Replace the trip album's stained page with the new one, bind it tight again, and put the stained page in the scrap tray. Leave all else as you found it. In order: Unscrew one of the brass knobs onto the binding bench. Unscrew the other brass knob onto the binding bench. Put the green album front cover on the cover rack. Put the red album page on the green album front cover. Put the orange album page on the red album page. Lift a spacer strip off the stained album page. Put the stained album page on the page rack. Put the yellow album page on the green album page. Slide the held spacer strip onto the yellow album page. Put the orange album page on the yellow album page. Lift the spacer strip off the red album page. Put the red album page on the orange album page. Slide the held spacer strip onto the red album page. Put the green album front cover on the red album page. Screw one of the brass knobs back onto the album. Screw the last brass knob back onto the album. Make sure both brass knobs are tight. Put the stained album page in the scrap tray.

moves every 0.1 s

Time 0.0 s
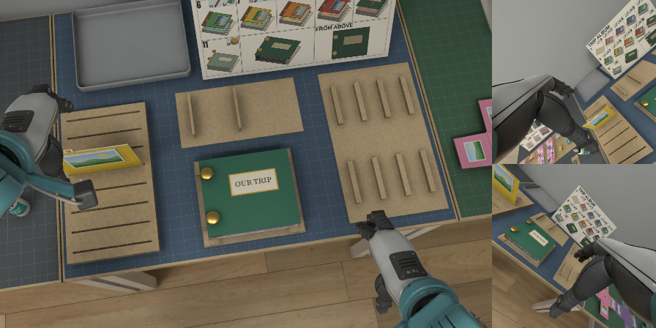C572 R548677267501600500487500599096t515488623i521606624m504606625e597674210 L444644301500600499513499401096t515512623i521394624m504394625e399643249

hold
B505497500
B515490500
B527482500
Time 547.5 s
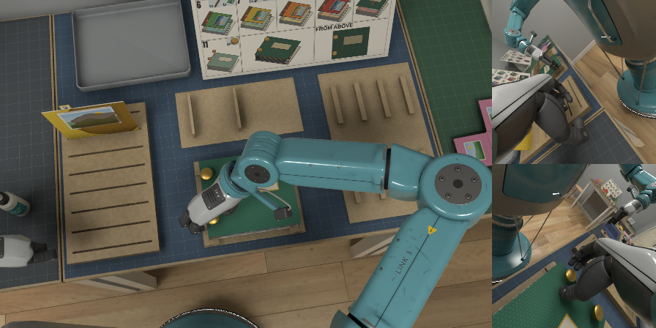C572 R486729296500600501412500453044t515518625i524576625m507577625e572663291 L405721275499600500401499486023t516480606i517427607m506456574e334667221

R500500500500454500500e468508519
R500500500500453500500
R499500500500453500500e461502518
R499501500501454500500
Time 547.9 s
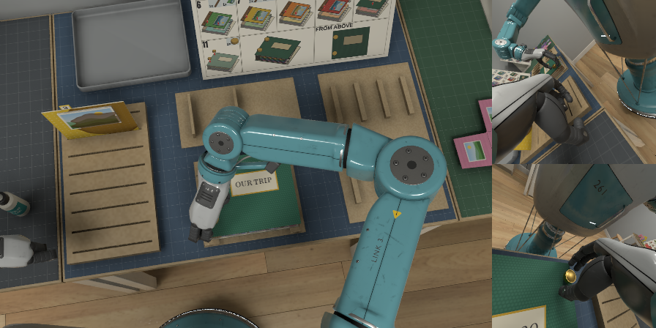C572 R486729295499600500461499408043t515518625i524576625m506576625e558666299 L405721275499600500401499486023t516480606i517427607m506456574e334667221

R500500501501454500500
R500500500501454499500e461497510
R499500500501454499500e460490508
R499500501501454499500
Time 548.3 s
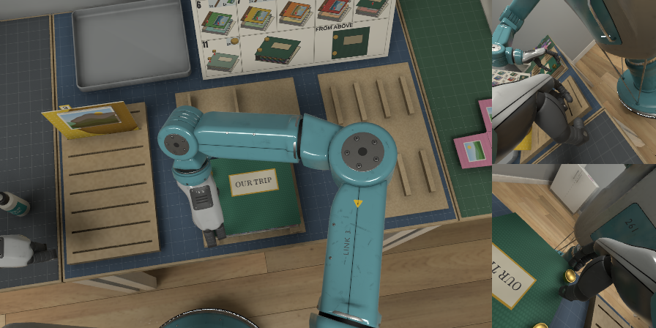C572 R486729296499600500528500404043t515518625i524576625m506576625e542665303 L405720275499600500401499486023t516480606i517427607m506456574e334667221

R500501500500455499500e469494503
R500500500500460500500
R500499499501469500500
R500500499501481500500
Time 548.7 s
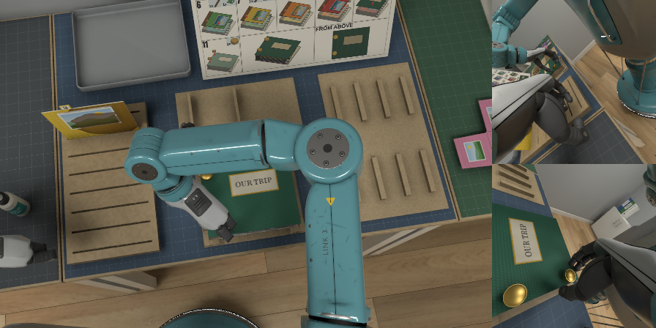C572 R485729295499600499576500435043t515518625i524576625m506576625e531663304 L405720275499600500401499486023t516480606i517427607m506456574e334667221

hold
hold
Rt500501500
Rt500506500i500495500m500495500
hold
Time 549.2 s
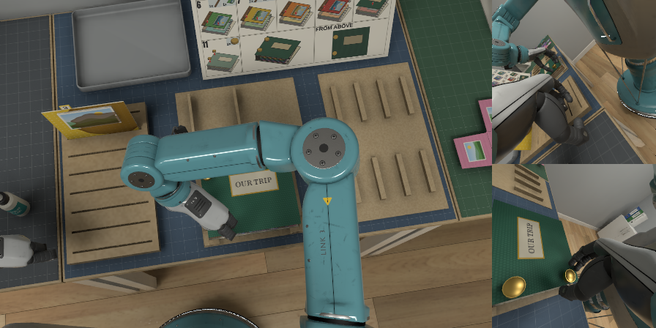C572 R485729295500600500580500440041t515519625i524575625m506575625e531663304 L405721275499600500401499486023t516480606i517427607m506456574e334667221

Rt500505500m500495500
Rt500505500i500496500m500495500
Rt500505500i500496500m500495500
Rt500505500i500496500m500495500
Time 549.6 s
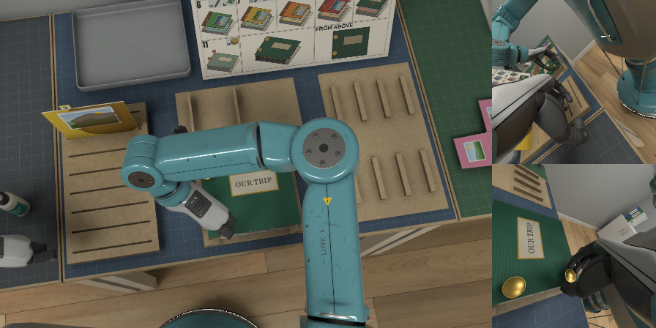C572 R485729295500600500580500440028t515526625i524569625m506568625e531663304 L405721275499600500401499486023t516480606i517427607m506456574e334667221

Rt500505500i500496500m500495500
Rt500505500i500496500m500495500
Rt500500499i500496500m500495500
R500500500i500496500m500497500
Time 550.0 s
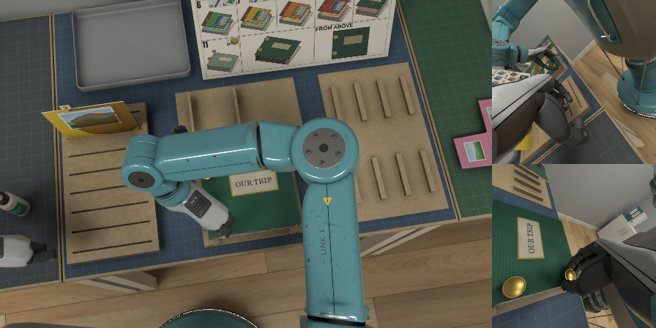C572 R485729295500600500580500440020t515528625i524564625m506563626e531663304 L405721275499600500401499486023t516480606i517427607m506456574e334667221

Ri500496500m500500499
Ri500495500
Rt501506499i499498499m500496498
Rt501515496i498495498m500491497
Ri498495498
R500500500500502500500t502517495i499492497m499491497
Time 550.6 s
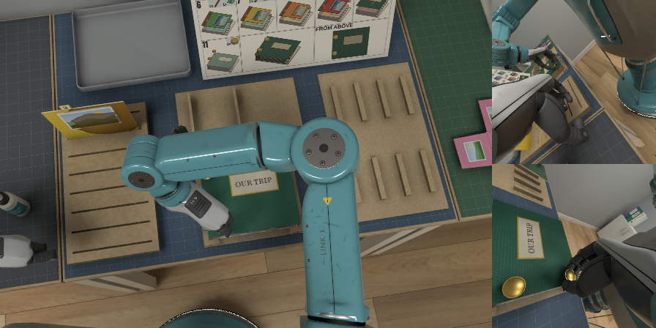C572 R485729295500600500580500440017t515530624i524562625m507561625e531663304 L405721275499600500401499486023t516480606i517427607m506456574e334667221

R500500500500510500500
R500500501500520500500t502517495i499492497m499491496e509500500
R500500501500533500500
R500500501500542500500t502518494i498492497e525502498
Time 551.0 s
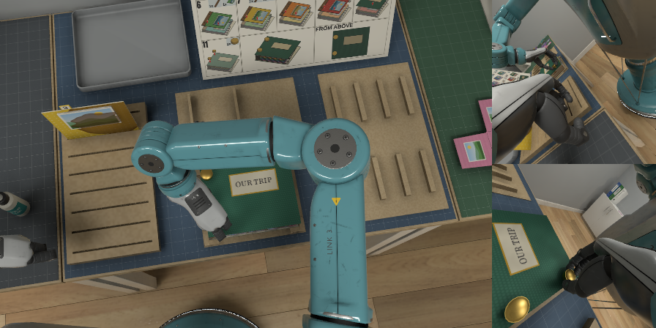C572 R485729295500600500553500415016t515530624i524562625m506560625e535664304 L405721275499600500401499486023t516480606i517427607m506456574e334667221

R501500501499546500500t503520493i498490497m500490496
R501500501500546501500t503523492i498489496m500489495e535501494
R501500501500546501500m500488495
R501500500500546500500e539499490
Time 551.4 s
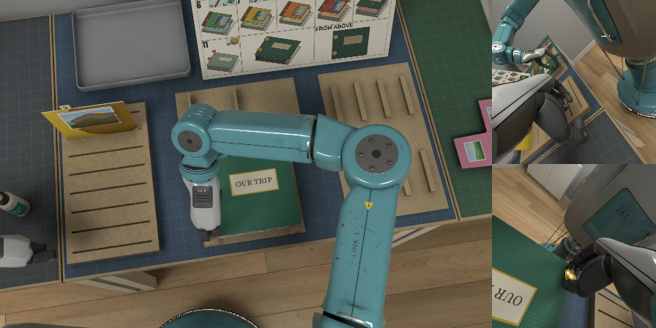C572 R486729296499600500489500401016t515530624i524562625m507560625e548665302 L405721275499600500401499486023t516480606i517427607m506456574e334667221

R501500500499547500500
R501500500499547500500e540497484
R502500500500546501500
R502501499500546501500e536492480
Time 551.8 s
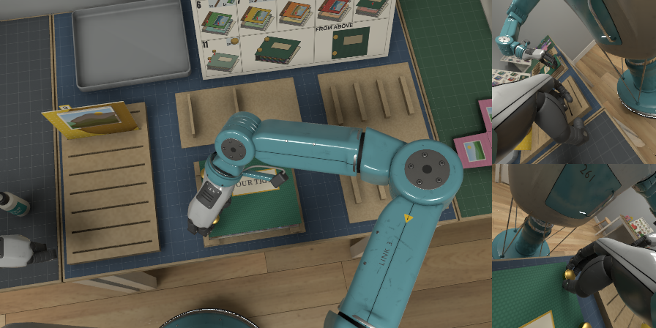C572 R486729296499600501429500430015t515530624i524562625m507560625e564664296 L405720275499600500401499486023t516480606i517427607m506456574e334667221

R501501499500546500500
R501501499500545500500
R501501499500541500500e518482484
R501501499500536501500
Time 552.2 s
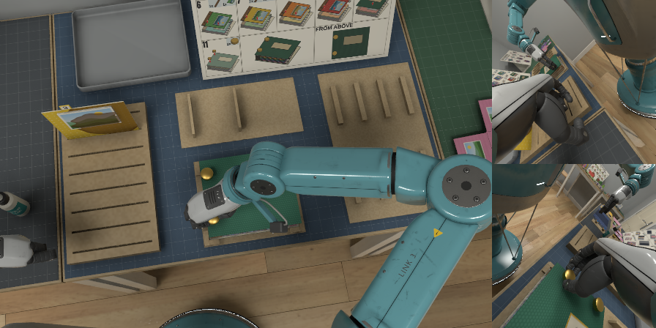C572 R486729296500600501402500479015t515531624i524561625m507560625e575658288 L405720275499600500401499486023t516480606i517427607m506456574e334667221

R501501498500533501500e509492491
R501501497499532500500e512511493
R500501497499532500500e511526495
R500501498500531500500
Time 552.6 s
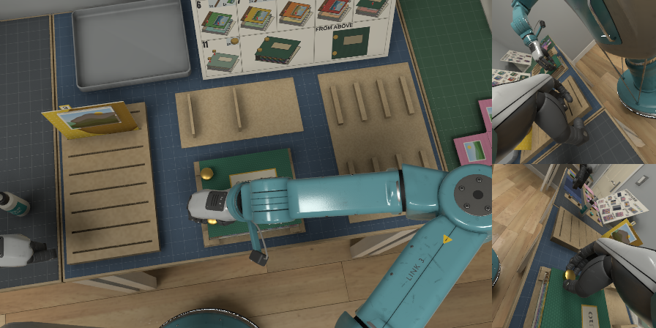C572 R486729295500600501405500532015t514531624i524561624m507560625e579660285 L405720275499600500401499486023t516480606i517427607m506456574e334666221

R500501498500528501500
R500501498500520501500
Rt505523492
hold
